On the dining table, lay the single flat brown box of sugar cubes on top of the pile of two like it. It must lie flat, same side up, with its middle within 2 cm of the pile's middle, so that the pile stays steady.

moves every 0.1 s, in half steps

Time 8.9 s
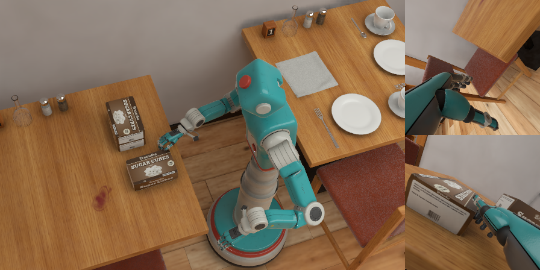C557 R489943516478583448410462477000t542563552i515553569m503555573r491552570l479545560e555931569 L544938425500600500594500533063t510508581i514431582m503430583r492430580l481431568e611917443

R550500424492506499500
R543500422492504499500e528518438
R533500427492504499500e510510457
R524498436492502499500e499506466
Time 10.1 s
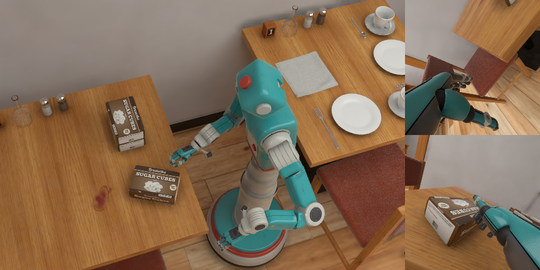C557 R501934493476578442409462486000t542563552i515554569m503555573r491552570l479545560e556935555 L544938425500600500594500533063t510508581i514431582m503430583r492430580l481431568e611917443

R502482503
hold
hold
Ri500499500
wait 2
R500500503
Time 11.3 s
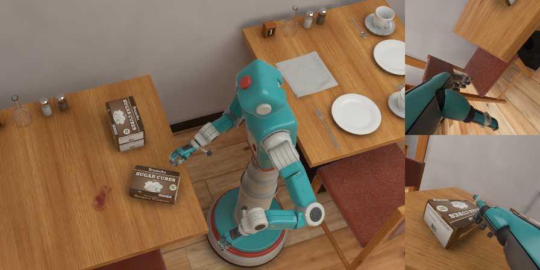C557 R501932493476578442409462486000t542563552i515553569m503555573r491552570l479545560e555935555 L544938425500600500594500533063t510508581i514431582m503430583r492430580l481431568e611917443

R480500477508486504500
R465500461512478506500
R456500448515472506500
R452498444516470508500
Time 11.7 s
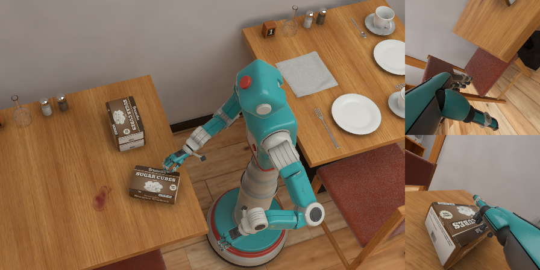C557 R495933486481581445412461473000t542563552i515553569m503555573r491552570l479545560e543933551 L544938425500600500594500533063t510508581i514431582m503430583r492430580l481431568e611917443

R449498443517468509500
R451498442516468508500e419452466
R451498442518468507500e419440466
R450500445519468508500e429434456
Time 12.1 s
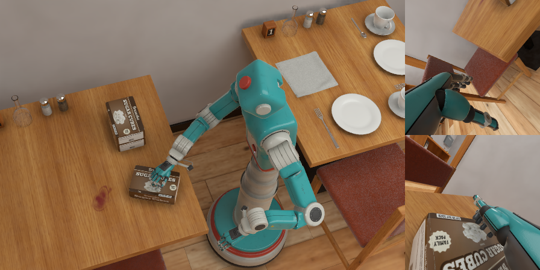C557 R483933472489588453426462445000t542563552i515553569m503555573r491552570l479545560e526923544 L544938425500600500594500533063t510508581i514431582m503430583r492430580l481431568e611917443

R450500445516470508500e445430444
R454504447516470508500
R460512455513474507500
R476530475508486504500
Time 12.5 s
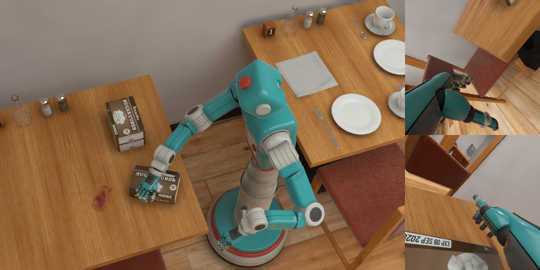C557 R473935461494592462442466426000t542563552i515553569m503555573r491552570l479545560e517909531 L544938425500600500594500533063t510508581i514431582m503430583r492430580l481431568e611917443

R493544498
R503538518
R507524532500500500500e496514528
R505508549503498498500
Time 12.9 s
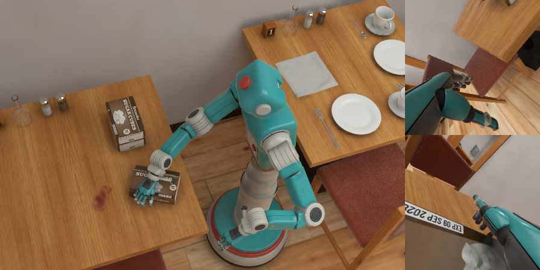C557 R472942462494593463443466425000t542563552i515553569m503555573r491552570l479545560e518909530 L544938425500600500594500533063t510508581i514431582m503430583r492430580l481431568e611917443

R503500563505498494500
R505498576507498492500
R509496584508498491500l500497499
R513496586508498491500
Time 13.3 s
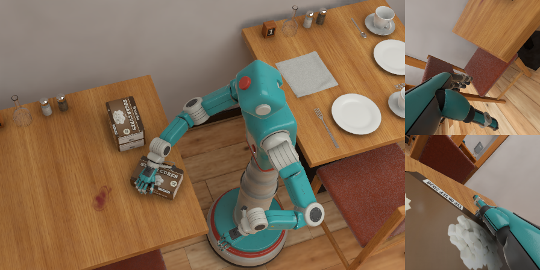C557 R472943474498594467443472423000t542563552i515553569m503555573r491552570l479548561e516912544 L544938425500600500594500533063t510508581i514431582m503430583r492430580l481431568e611917443

R519496584508496491500l499496498
R526496581507496490500
R531496577507500490500l499496499
R532498569508510491500
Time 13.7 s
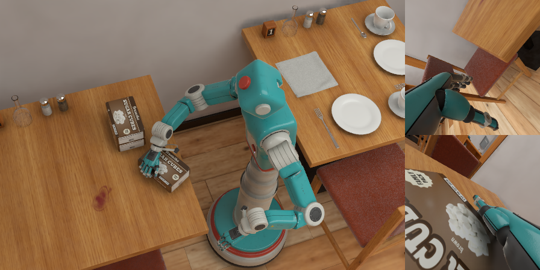C557 R477942494506596473443481420000t542563552i515553569m503555573r491552570l478546560e518912560 L544938425500600500594500533063t510508581i514431582m503430583r492430580l481431568e611917443

R534498557507520492500
R532496546507526492500l501498499
R532496539505526494500
R529498531504524495500
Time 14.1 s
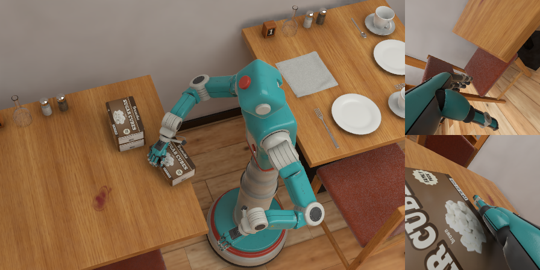C557 R484942504507597477430489430000t542563552i515554570m503555573r491552570l479544559e522912570 L544938425500600500594500533063t510508581i514431582m503430583r492430580l481431568e611917443

R524498525504520495500
R514498515502512496500i500498499l501500500
Ri500497499
R504500502
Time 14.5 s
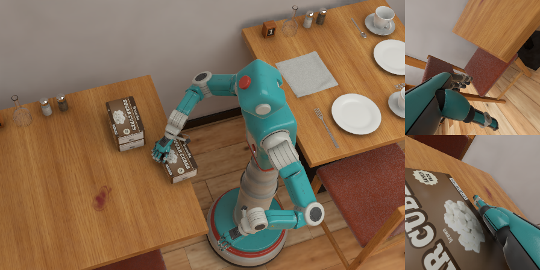C557 R487942507508597478423492437000t542563552i515555569m503555573r491552570l480544559e524912573 L544938425500600500594500533063t510508581i514431582m503430583r492430580l481431568e611917443

Rl500500501
R501496502i500497499
R496486498i500496499
R492474496498500501500
R500460497498504507500l500501500
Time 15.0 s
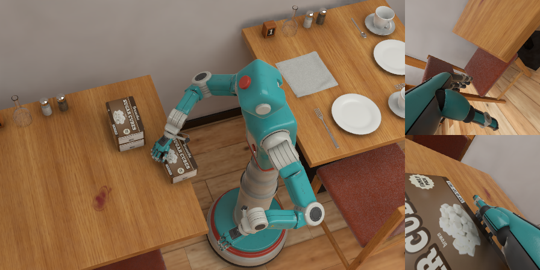C557 R486939507508597478423491437000t542563552i515552569m503555573r491552570l479544560e523912573 L544938425500600500594500533063t510508581i514431582m503430583r492430580l481431568e611917443

R510454500497508512500
R521468504495512519500i500502501
R532488509494516525500
R539498508493518530500
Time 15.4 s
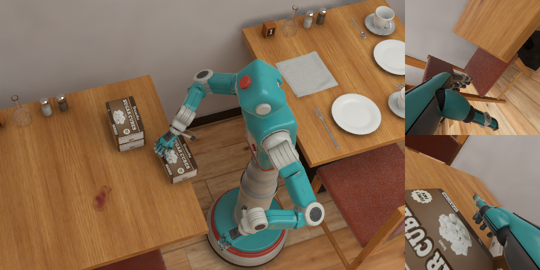C557 R489933507493596475420479444000t542563552i515552569m503555573r491552570l479545560e526912576 L544938425500600500594500533063t510508581i514431582m503430583r492430580l481431568e611917443

R538498507491520532500
R538498507493520530500
R536498508493518530500
R536500508491518532500
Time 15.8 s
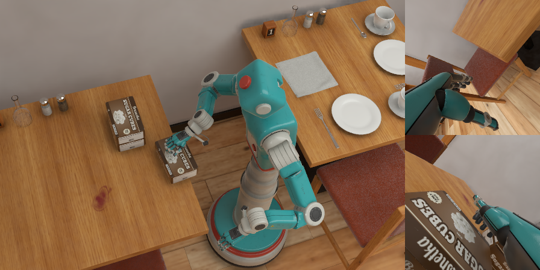C557 R496932509468590472420458457000t542563552i515553569m503555573r491552570l479545560e534918578 L544938425500600500594500533063t510508581i514431582m503430583r492430580l481431568e611917443

R536500508491520532500
R536498508493520530500
R536498508493520530500
R536500508493520530500
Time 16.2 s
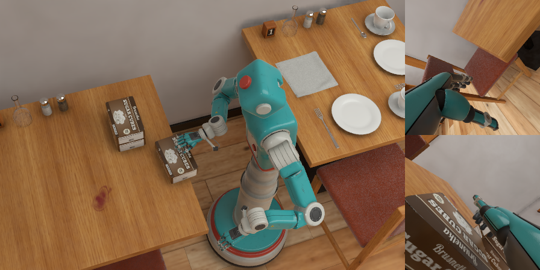C557 R503932510445579473426439471000t542563552i515553569m503555573r491552570l479545560e546925577 L544938425500600500594500533063t510508581i514431582m503430583r492430580l481431568e611917443

R536500508491520532500
R536500508491518532500
R533502507491518532500
R530508510491512534500
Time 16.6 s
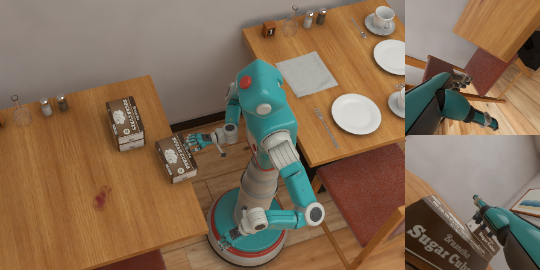C557 R510932511425563478439422485000t542563552i515553569m503555573r491552570l479545560e558929575 L544938425500600500594500533063t510508581i514431582m503430583r492430580l481431568e611917443

R526514511491506534500
R520522510491498534500
R513528510491490534500
R508530511491484534500
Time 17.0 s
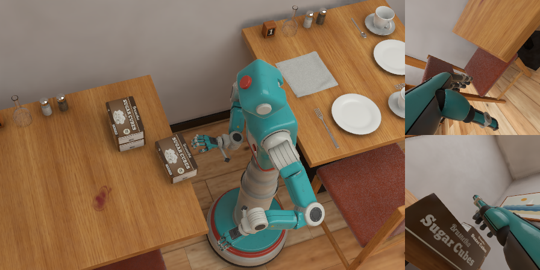C557 R514936513412540474461409491000t542563552i515553569m503555573r491552570l479545560e560929576 L544938425500600500594500533063t510508581i514431582m503430583r492430580l481431568e611917443

R506532511491482532500
R506528511492484526500
R504522509496486521500
R502512506497492512500
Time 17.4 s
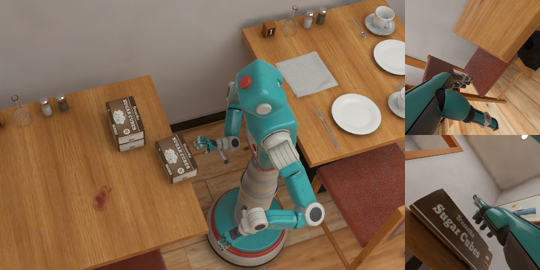C557 R515942515410521462481402492000t542563552i515553569m503555573r491552570l479545560e556928576 L544938425500600500594500533063t510508581i514431582m503430583r492430580l481431568e611917443

hold
hold
hold
Rt505494504i500502504m500501501
Rt508475516i499507510m500503503r500502503l500501502
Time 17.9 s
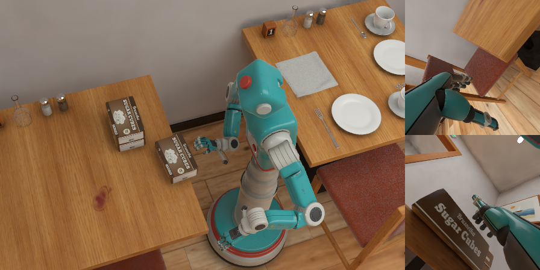C557 R515942515410519460482402493000t544560554i515554572m503556574r491552570l479545560e556928576 L544938425500600500594500533063t510508581i514431582m503430583r492430580l481431568e611917443

Rt497455527i499513512m500508507r500508507l501507507
Rt473442526i499513508m499511508r501514509l502517509
Rt464453516m499511506r501512506l502520504
Rt469469503r501510503l502514500
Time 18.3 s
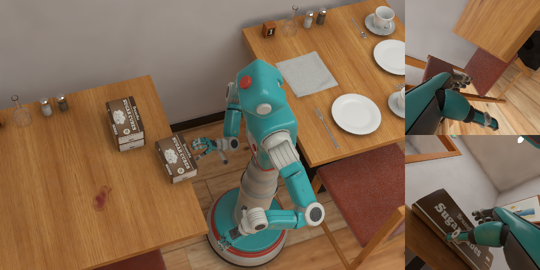C557 R515942515410519460482402492057t521502584i514569582m503569583r492567580l481565569e556928576 L544938425500600500594500533063t510508581i514431582m503430583r492430580l481431568e611917443

R501500502r500505501l501505499
Rt493493498
R498500501l500501499
R492500499498500507500
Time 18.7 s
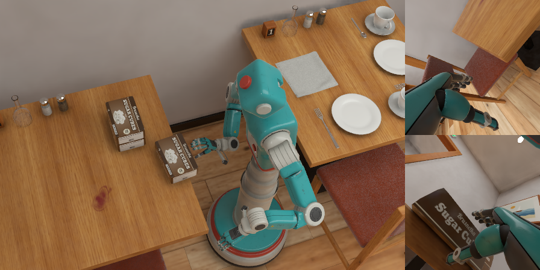C557 R515942515410519460483402493064t510492581i514569582m502570583r492570580l482567568e556928576 L544938425500600500594500533063t510508581i514431582m503430583r492430580l481431568e611917443

R481502495494500512500i500501500l500501500
R472500489491500517500
R467498487491500522500
R472498489492500519500l500501500
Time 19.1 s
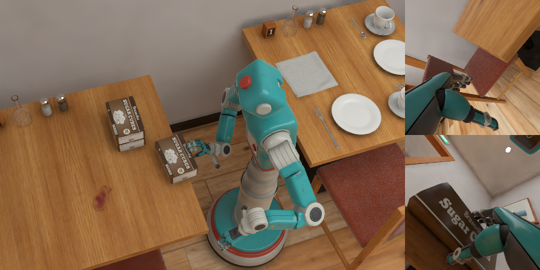C557 R508942512409504460496400498064t510492581i514569582m502570583r492570580l482568568e552931570 L544938425500600500594500533063t510508581i514431582m503430583r492430580l481431568e611917443

R478498491494500515500
R489498496496500508500
hold
hold
Rt500503501m500495500r500495500l500496502
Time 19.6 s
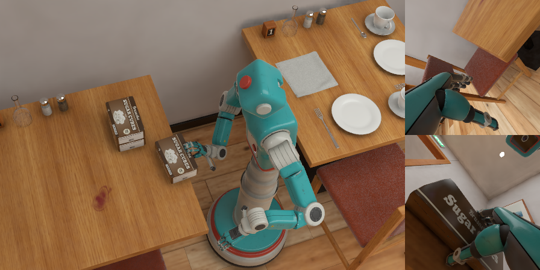C557 R506942511408498460501400501064t510492581i514570582m502570583r492570580l482568568e550932567 L544938425500600500594500533063t510508581i514431582m503430583r492430580l481431568e611917443

hold
Rr500495500l500496502
Rt500501500m500495500r500495500l500501500
Rr500495500
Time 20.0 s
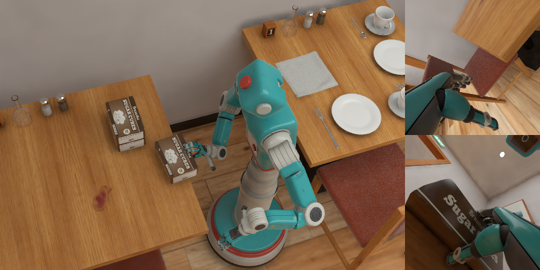C557 R506942511408499460501400501064t510492581i514570582m502565583r492564580l482565570e550932567 L544938425500600500594500533063t510508581i514431582m503430583r492430580l481431568e611917443

Rm500495500r500495500
Rt500499500m500495500r500495500
Rm500495500r500499500l500501500
Rt500511502i500496501m500498500
Rt501529501i499487503m500495499r500497500l500499500
Rt502543496i499479503m500490499r500494500l500498501
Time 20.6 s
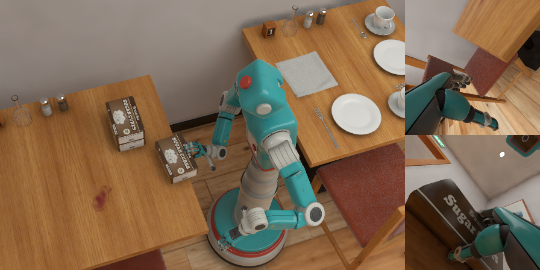C557 R506942511408499460501400501059t510495582i514568583m502561583r492561580l482566569e550932567 L544938425500600500594500533063t510508581i514431582m503430583r492430580l481431568e611917443

Rt502543492i499477502m500486498r500491500l500497502
Rt502540492i499477502m501485498l500496502
Rr501491500
Rl500498501
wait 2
R496492501503500490500
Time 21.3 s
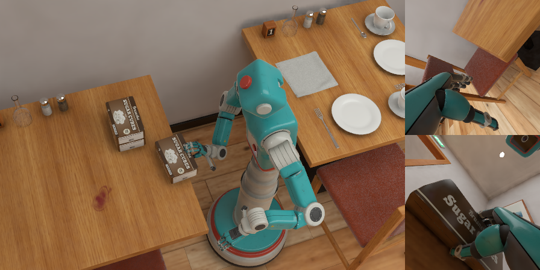C557 R506942511408499460501400500052t510500582i513565583m503559583r492559581l482564570e550932567 L544938425500600500594500533063t510508581i514431582m503430583r492430580l481431568e611917443

R492482499508500481500
R490472497511500472500i500480501m500487498l500498501
R489468496513500467500
R486466495515500463500
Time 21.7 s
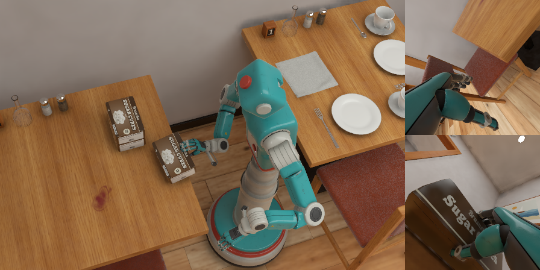C557 R504936510410521461481402492053t511499582i514565584m503559583r492559581l482563570e551929573 L544938425500600500594500533063t510508581i514431582m503430583r492430580l481431568e611917443

R482466493517500462500
R481468492517500462500t501541492i500481501r500493500e494490515
R480470493515500463500
R477472493515500463500
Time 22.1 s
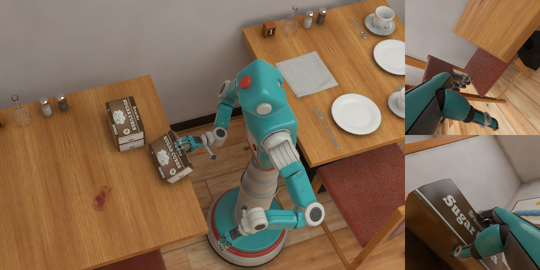C557 R500931508419548465456412481052t511499582i514565584m503558583r492559581l482563570e550927576 L544938425500600500594500533063t510508581i514431582m503430583r492430580l481431568e611917443

R476474491515500463500
R474478489514500462500
R473480491515500461500
R472482489517498462500e437486477
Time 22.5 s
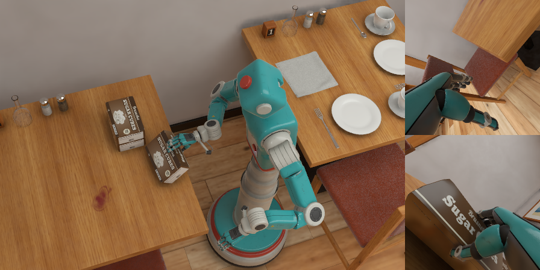C557 R494926506435571471435429472052t510499582i515565584m503558583r492559581l482563570e543926573 L544938425500600500594500533063t510508581i514431582m503430583r492430580l481431568e611917443

R470486487517498462500e437482473
R470488487517500462500e442482466
R470490487517500462500
R469494489517500462500
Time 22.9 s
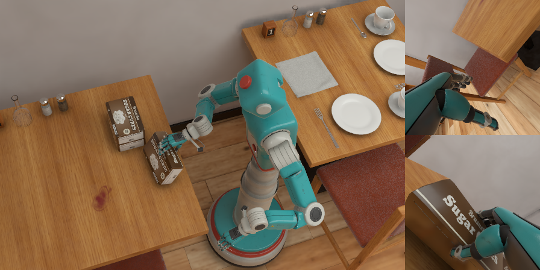C557 R488924503457588481419453465052t510499582i514565584m503559583r492559581l482563570e530922566 L544938425500600500594500533063t510508581i514431582m503430583r492430580l481431568e611917443

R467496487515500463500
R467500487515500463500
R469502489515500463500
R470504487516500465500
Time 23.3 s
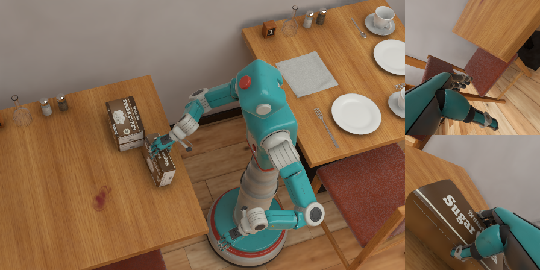C557 R481923500481598492411479460052t509500582i515564584m503559583r492559581l482563571e521917557 L544938425500600500594500533063t510508581i514431582m503430583r492430580l481431568e611917443

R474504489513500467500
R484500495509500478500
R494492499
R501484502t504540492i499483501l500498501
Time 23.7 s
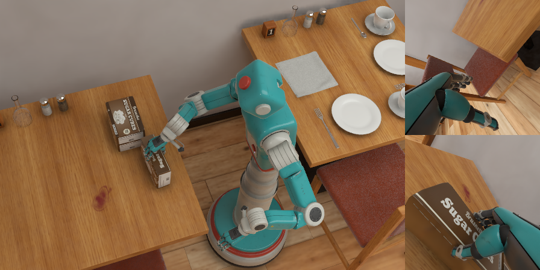C557 R478922499494600497409493459050t509501583i515562584m503559583r492559581l482562571e517913551 L544938425500600500594500533063t510508581i514431582m503430583r492430580l481431568e611917443

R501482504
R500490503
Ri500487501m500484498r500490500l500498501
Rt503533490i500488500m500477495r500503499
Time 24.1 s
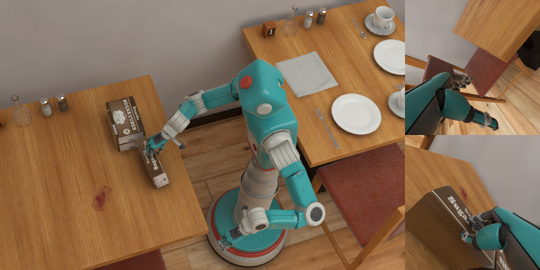C557 R479918499493600496409492459017t511524581i514553585m503550582r492552581l482560572e516911550 L545938425500600500594500533063t510508581i514431582m503430583r492430580l481431568e611917443

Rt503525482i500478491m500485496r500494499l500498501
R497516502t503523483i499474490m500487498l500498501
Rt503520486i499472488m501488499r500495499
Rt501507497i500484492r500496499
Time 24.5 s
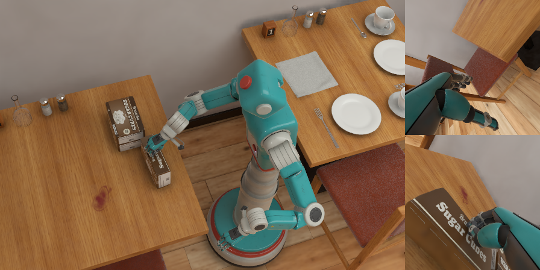C557 R478919499493600497409492459000t512542571i513542581m504532579r492548579l482557573e516911550 L544938425500600500594500533063t510508581i514431582m503430583r492430580l481431568e611917442

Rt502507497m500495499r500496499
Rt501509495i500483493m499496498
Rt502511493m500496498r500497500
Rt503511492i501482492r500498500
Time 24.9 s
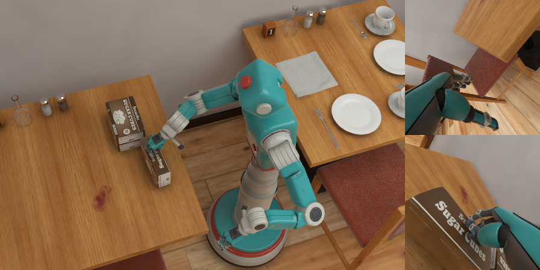C557 R478919499493600497409492459000t512545571i517537580m503527577r492543579l482557573e516911550 L544938425500600500594500533063t510508581i514431582m503430583r492430580l481431568e611917443

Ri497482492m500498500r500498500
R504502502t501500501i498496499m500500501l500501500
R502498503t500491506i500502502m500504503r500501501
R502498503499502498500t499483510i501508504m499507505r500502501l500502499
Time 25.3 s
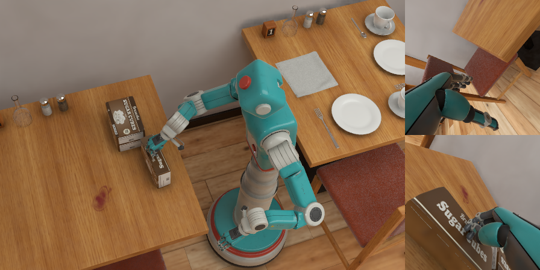C557 R478919499494600497409493459000t510545572i514533579m503525577r492543579l482558572e516911550 L544938425500600500594500533063t510508581i514431582m503430583r492430580l481431568e611917443

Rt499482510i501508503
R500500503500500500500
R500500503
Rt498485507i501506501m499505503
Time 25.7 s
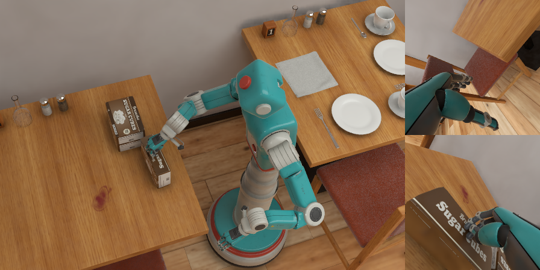C557 R478919499494600497409493459000t510542574i515535580m503526579r492544580l482557573e516911550 L544938425500600500594500533063t510508581i514431582m503430583r492430580l481431568e611917443

R501498502t498476509i501509502m499513504r500498501l499494501
R501486502502500496500t498475508i501510502m499515503r500499501l500489500
R501474504504500492500t498478507i501507502m499513503r500498500l500489499
R502478503502500493500t498477502i500514501m500516501r500511500l500504499
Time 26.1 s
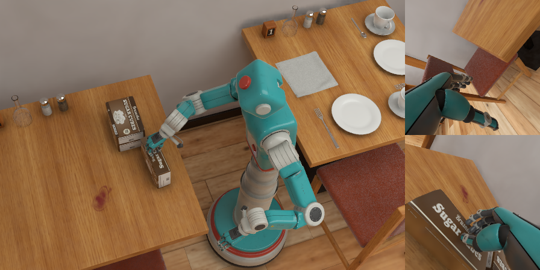C557 R478916499498600499409497459013t508519583i516544582m502540582r492543580l482546573e514909549 L544938425500600500594500533063t510508581i514431582m503430583r492430580l481431568e611917443

Rt500474499i500523500m500523501r500520500l499517497
Rt501475498i499524500m500527501r500519501l498521495
Rm500520500r500517499l500512496
Rr500510499l500506497
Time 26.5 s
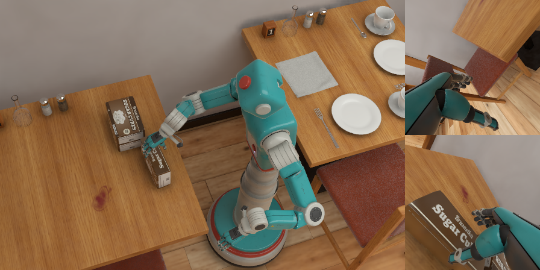C557 R478916499498600499409498460064t509493581i515570582m502568583r492566581l481566569e514909548 L544938425500600500594500533063t510508581i514431582m503430583r492430580l481431568e611917443

Rl501503498
Rt501500500i499500500l500502499
Rm501500500l500501500
Ri499500500
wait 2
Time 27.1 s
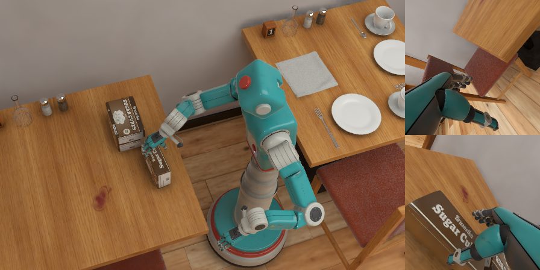C557 R478916499498600499409498460064t510493581i514570582m503570583r492570580l481568568e514909548 L544938425500600500594500533063t510508581i514431582m503430583r492430580l481431568e611917443

R501508502l500501500
R501520502
R500530503
R500534503
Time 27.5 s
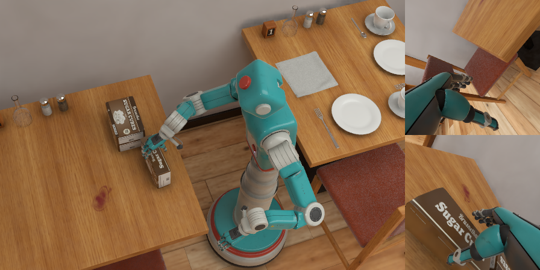C557 R478919499498600499409498460064t510493581i514570582m503570583r492570580l482568568e515910549 L544938425500600500594500533063t510508581i514431582m503430583r492430580l481431568e611917443

R501530502
R501524502
R500512503
hold
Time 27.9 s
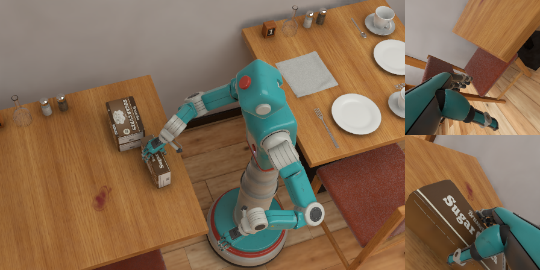C557 R478925499498600499409498459064t510493581i514570582m503570583r492570580l482568568e517913550 L544938425500600500594500533063t510508581i514431582m503430583r492430580l481431568e611917443

hold
Rt500507501i500496501m500495500r500495500l500496502
Rt500508501i500495501
Rt500508501i500494501r500495500l500496502
R501500502t500500501i500496500m500496500r500495500l500499500
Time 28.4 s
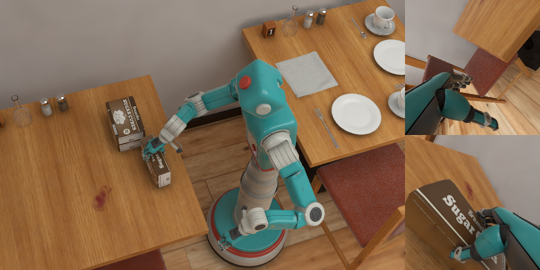C557 R478924499498600499409498459057t510498582i514564583m503565583r492565580l482564570e517913550 L544938425500600500594500533063t510508581i514431582m503430583r492430580l481431568e611917443

Ri500497500m500495500r500495500
Ri500497500r500495500
Rt500501501i500497500m500495500r500495500
Ri500497500m500495500r500495500
Rt500501501i500497500r499500500
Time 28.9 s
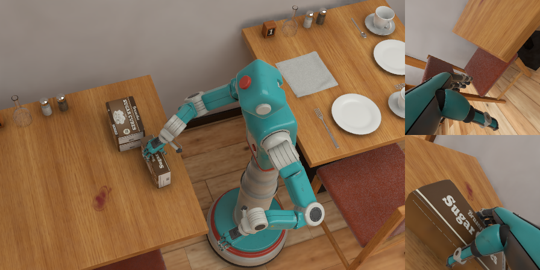C557 R478924499498600499409498459059t510491581i514560583m503559583r492559580l482563570e517913550 L544938425500600500594500533063t510508581i514431582m503430583r492430580l481431568e611917443

Rt501518503i500495500m500497499r500499500l500499501
Rt501535502i500487500m500494499r500496500l500498501
Rt503548496i499480498m500489498r501494500
Rt502542495i499478497m500487498r500492500l500497501
Ri499476497m500486498
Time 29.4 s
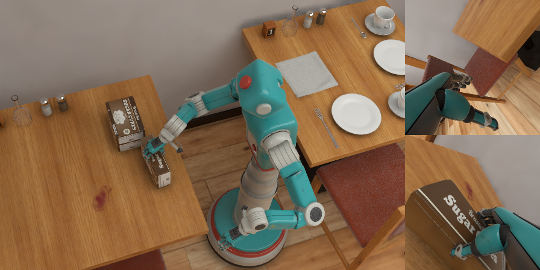C557 R478924499498600499409498459050t510500583i513560583m503560583r492560580l482563571e517913550 L544938425500600500594500533063t510508581i514431582m503430583r492430580l481431568e611917443

R500500503502502499500
Rr501491500l500492502
Rt501538495
hold
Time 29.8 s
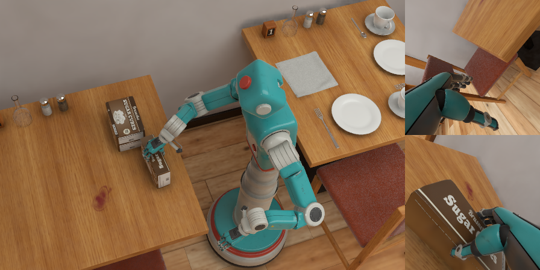C557 R478924499498600499409498459050t510500583i513559583m503559583r492560580l482560571e516912550 L544938425500600500594500533063t510508581i514431582m503430583r492430580l481431568e611917443

R501498502
R501494502
R500488503
R501480502
R502474503
